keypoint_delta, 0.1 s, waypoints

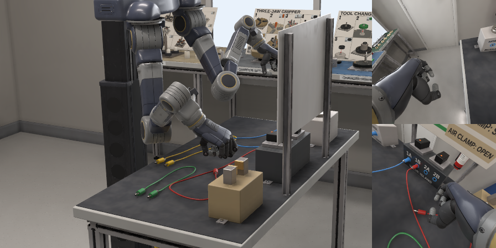R 81 608 1722, 5 96 26, 97 2 -24, 10, tips 17 29 106, 18 65 108, 7 43 74, -10 40 66, -22 39 59. L 336 516 2406, -1 97 -26, -100 0 3, 10, tips 17 -29 107, 18 -65 108, 6 -43 74, -10 -40 66, -21 -39 59. Base. Camera 1519, -1 28 96, 100 3 0

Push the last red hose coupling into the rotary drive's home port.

R493517488486500493496500503t500499501i500500500m500500500r500500500l500500499 L500500500495500501504500501t499500500m500500500r500500499l500500499 B500501500
